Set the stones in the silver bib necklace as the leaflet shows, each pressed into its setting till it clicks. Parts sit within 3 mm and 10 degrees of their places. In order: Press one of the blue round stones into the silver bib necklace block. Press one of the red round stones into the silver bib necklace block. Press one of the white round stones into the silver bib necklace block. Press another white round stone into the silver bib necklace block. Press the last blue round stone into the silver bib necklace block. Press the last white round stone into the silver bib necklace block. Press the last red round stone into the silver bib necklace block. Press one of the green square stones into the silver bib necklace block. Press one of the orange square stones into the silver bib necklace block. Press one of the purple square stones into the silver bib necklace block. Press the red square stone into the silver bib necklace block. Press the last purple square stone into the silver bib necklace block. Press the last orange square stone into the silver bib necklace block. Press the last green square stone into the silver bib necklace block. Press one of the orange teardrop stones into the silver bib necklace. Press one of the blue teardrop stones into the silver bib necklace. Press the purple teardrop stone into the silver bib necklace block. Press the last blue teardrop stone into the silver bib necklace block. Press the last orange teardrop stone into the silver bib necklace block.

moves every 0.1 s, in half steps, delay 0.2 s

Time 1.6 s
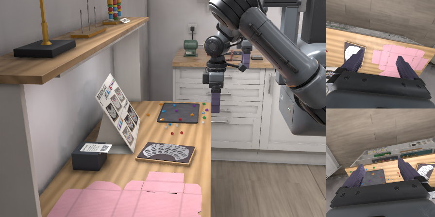C518 R597593692500600500489500401094e563510626 L544599555500600500489500401094e544508481

hold
R500498500 L500498500
R500490500e500490500 L500490500e500490500
R500480500e500478500 L500480500e500478500
R498470501e500470500 L500470500e500470500
R500462500e500464500 L500462500e500464500
R500454500e502458499 L500454500e502458499
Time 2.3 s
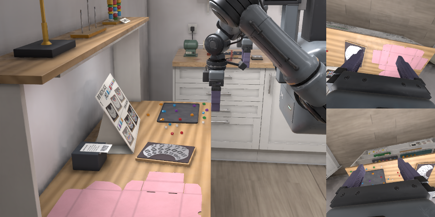C518 R597590692500600500489500401094e563508626 L544596555500600500489500401094e544505481

R500450500e503454497 L500450500e504456499
R500452500e503456497 L500454500e504458499
R500462500e500462500 L500462500e500462500
R500464500e499464502 L500464500e498462501
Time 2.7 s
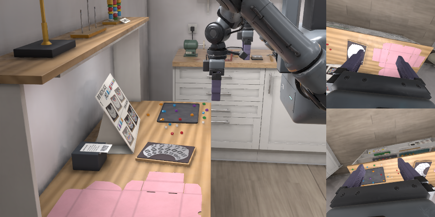C518 R597582692500600500489500401094e563499626 L544588555500600500489500401094e544496481

R500462500e501460502 L500460500e500460500
R500462500e500460500 L500462500e500460500
R500460500e500460500 L500460500e500460500
R500462500e498462501 L500462500e498462501
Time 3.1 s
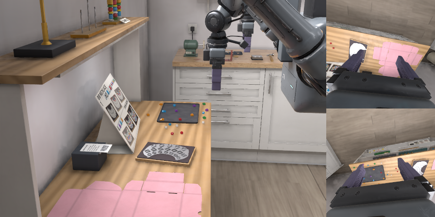C518 R597572692500600500489500401094e563490626 L544579554500600500489500401094e544488481

R500460500e500460500 L500460500e500460500
R500460500e500460500 L500462500e500460500
R500458500e500460500 L500458500e500460500
R500462500e501462502 L500460500e498460501
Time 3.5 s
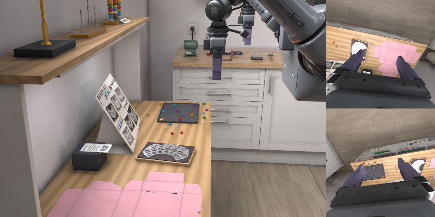C518 R597564692500600500489500401094e563481626 L544570555500600500489500401094e544479481

R500462500e501460502 L500460500e500460500
R500460500e500460500 L500462500e500460500
R500458500e500460500 L500460500e501460502
R500462500e500460500 L500462500e500460500
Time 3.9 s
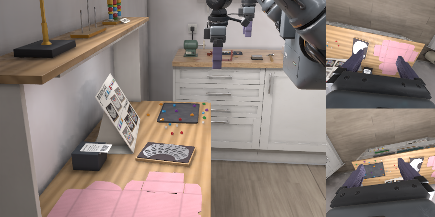C518 R597554692500600500489500401094e563472626 L544560554500600500489500401094e544470481

R500462500e500460500 L500460500e500460500
R500458500e500460500 L500458500e500460500
R500458500e500460500 L500458500e500460500
R500462500e500460500 L500462500e500460500
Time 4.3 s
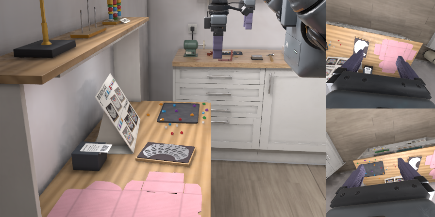C518 R597545692500600500489500401094e563463626 L544551554500600500489500401094e544461481

R500466500e499462502 L500466500e499462502
R500470500e497464505 L500470500e495464503
R500480500e497474503 L500480500e495474503
R500490500 L500490500
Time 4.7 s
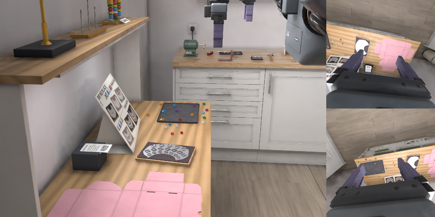C518 R597536692500600500489500401094e563455626 L544543555500600500489500401094e544452481

hold
hold
hold
hold
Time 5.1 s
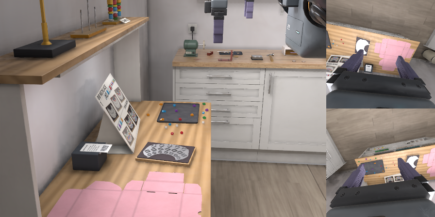C518 R597534692500600500489500401094e563451626 L544540555500600500489500401094e544449481

hold
B500497502
B499489508
R501498502 B497479515
B496468522
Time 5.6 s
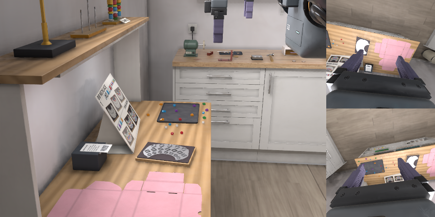C518 R597534692500600500489500401094e563451627 L544540555500600500489500401094e544449482

B495458529
B495450535
B495444539
B494439543
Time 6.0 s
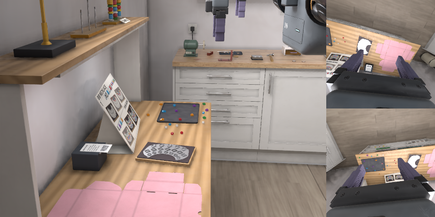C518 R588533706500600500497500400094e559451635 L546540564500600500497500400094e550449489

B494436545
B494435546
B494435546
B494437544
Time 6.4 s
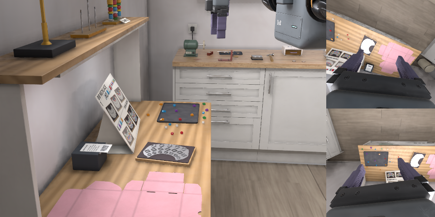C518 R570533727500600500510500401094e551451653 L548540581500600500511500401094e561449507

B495441541
B495447538
B495454533
B496463527
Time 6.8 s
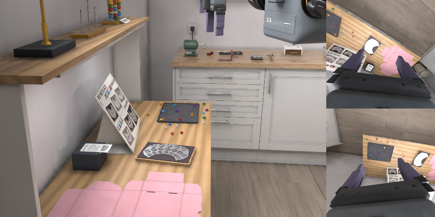C518 R549533745500600500524500403094e540451670 L546540598500600500524500403094e570449526

B497472520
B498482513
B499492505
hold
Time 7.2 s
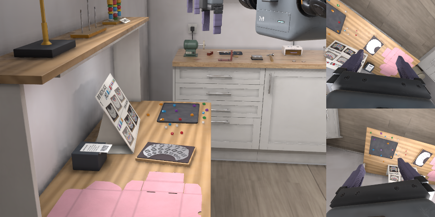C518 R536533754500600500531500405094e532451679 L544540607500600500531500405094e574449539

hold
hold
hold
R501516498500490500460e502498499
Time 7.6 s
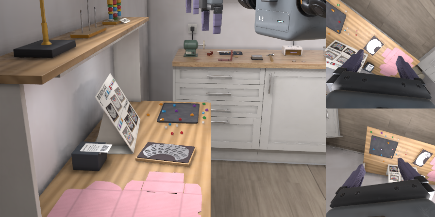C518 R535533755500600499531500405094e531451680 L544540607500600500531500405094e574449541

R505536495500476500460e500500500
R509564494500458500460e481522507
R511586495500444500500
R512606492500430500460
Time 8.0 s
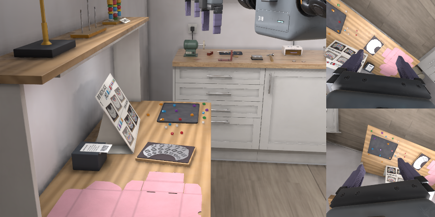C518 R536537754500600499539499408094e532451680 L544540607500600500531500405094e574449541

R516620490500422500460
R517624487500418500462
R519622487502416501500
R521624486501416502500
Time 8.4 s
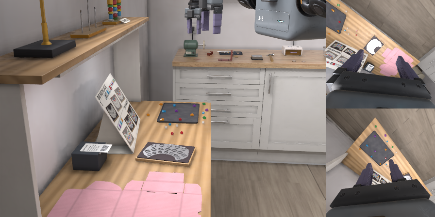C518 R539563752500600499584499446040e522465685 L544540607500600500531500405094e574449541

R524628487500416500500
R522628488502416499500e477604523
R521626486501416502500e482608519
R521624484501418502500
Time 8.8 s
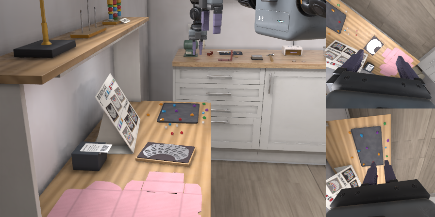C518 R543588750501600499600499499024e515484691 L544540608500600500531500405094e574449541

R519624485500418500500
R516626483500416500500
R517626487501416502500
R518628489501416502500
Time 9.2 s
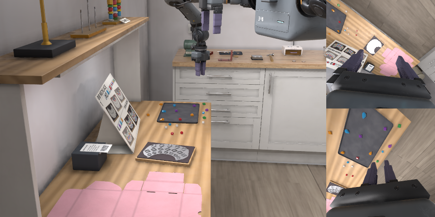C518 R547620746501600499576500565024e513507695 L544540608500600500531500405094e574449541

R516626490502418499500e523616479
R512610491502428499500e532624458
R511590493501440502500e543624445
R511570495501458502500e543600453
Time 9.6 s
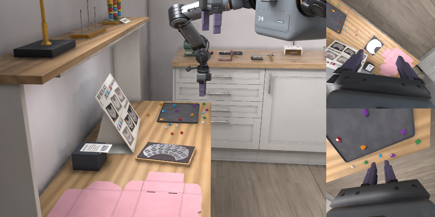C518 R551648743501600500523500597024e516532694 L544540608500600500531500405094e574449541

R507552496500476500500e537568467
R500534500e525542479
R498522499e517526487
R498514501e511518489
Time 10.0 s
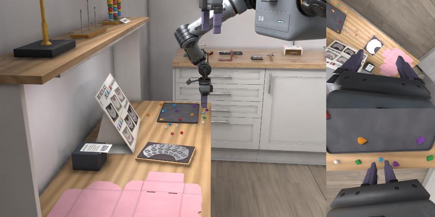C518 R553662742501600500495500600024e525554684 L545540607500600500531500405094e574449541

R500508500e509516489
R500504500e509512489
Re508510490
R498500501
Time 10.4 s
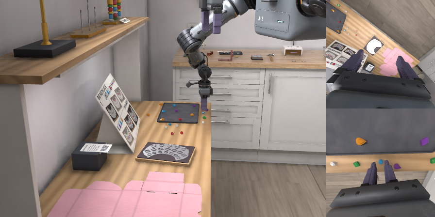C518 R553665742501600500495500600024e528559682 L544540608500600500531500405094e574449541

hold
hold
Re513516486
Re535542468
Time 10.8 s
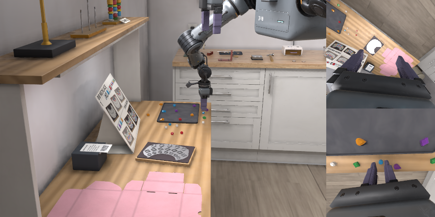C518 R553665742501600500496500600024e529561680 L544540607500600500531500405094e574449541

R502500499500498500500e553556459
Re562558460
Re568556467
Re571554472
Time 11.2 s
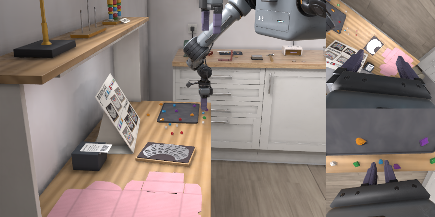C518 R553665742501600500495500600024e536568675 L544540607500600500531500405094e574449541

Re573550480
Re575544486
Re578540491
Re579534495
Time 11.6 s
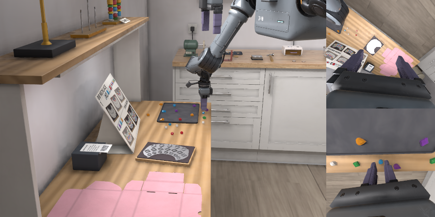C518 R553665742501600500495500600024e551580668 L544540607500600500531500405094e574449541

Re576530498
R498500501e572524499
Re570520500
R500500500e555512497
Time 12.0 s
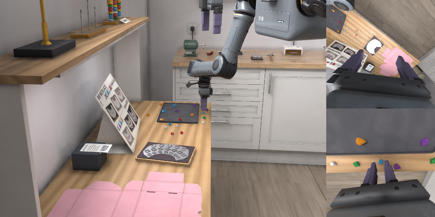C518 R553665742501600500495500600024e568588667 L544540607500600500531500405094e574449541

Re528506497
hold
hold
hold
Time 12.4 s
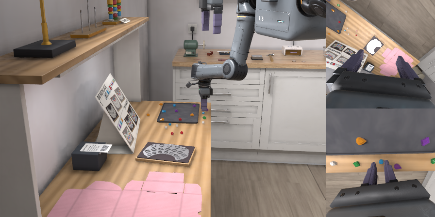C518 R553665742501600500495500600024e580591667 L545540607500600500531500405094e574449541

R501502502
R499510502
R497518503
R497520503
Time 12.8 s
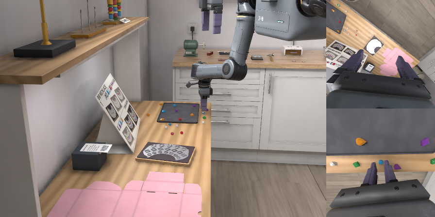C518 R553666742500600500495500600024e580591667 L545540607500600500531500405094e574449541

R498516501
R500510500
R500504500
hold
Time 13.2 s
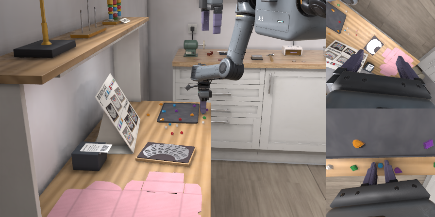C518 R552670742500600500495500600024e576590666 L544540608500600500531500405094e574449541

hold
R500500500500500500477
hold
hold
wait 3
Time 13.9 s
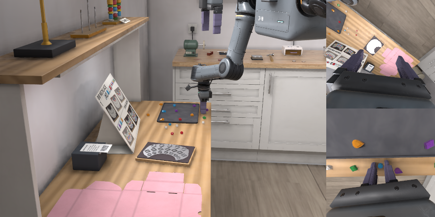C518 R552670742500600500495500600018e576590666 L544540607500600500531500405094e574449541

hold
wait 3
R500488500
R498476499
R491470488500492500500
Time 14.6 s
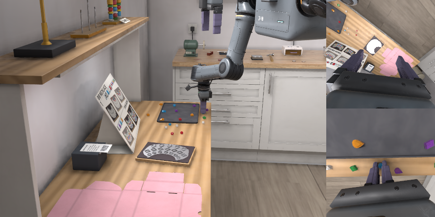C518 R552670743500600500495500600013e576590666 L544540607500600500531500405094e574449541

R478468473500478500500
R460468451500460500500
R441472429498444501500
R430476409498430501500
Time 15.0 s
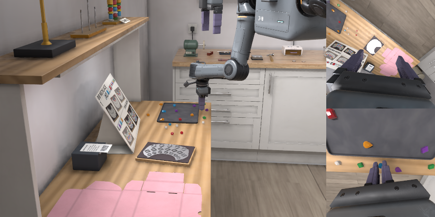C518 R548663738500600501483499599013e582591667 L544540608500600500531500405094e574449541

R427480398500424500500
R429488389498420501500
R430494386498420501500
R430498386498420501500
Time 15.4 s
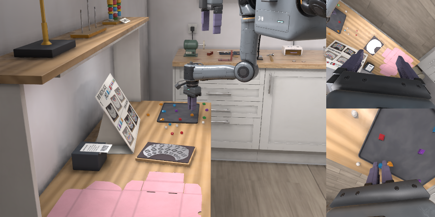C518 R533658718500600501435499576013e594592668 L544540607500600500531500405094e574449541

R434498385498420501500
R441498381498420501500
R450498377501420502500
R458498375501420502500
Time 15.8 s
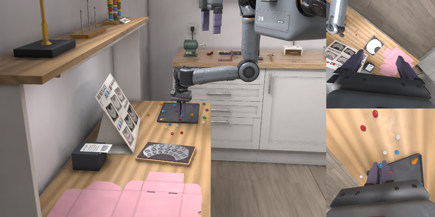C518 R520657696500600500405500532013e596592671 L544540607500600500531500405094e574449541

R462498376498420501500
R468498374498418501500
R475498370498418501500
R482502370498420501500
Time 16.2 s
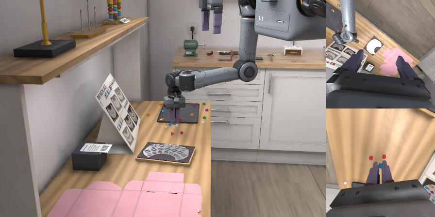C518 R510657665500600501406500465013e593592672 L544540608500600500531500405094e574449541

R483502374498420501500
R490502370499420502500
R498500370499422502500
R503500381498428501500
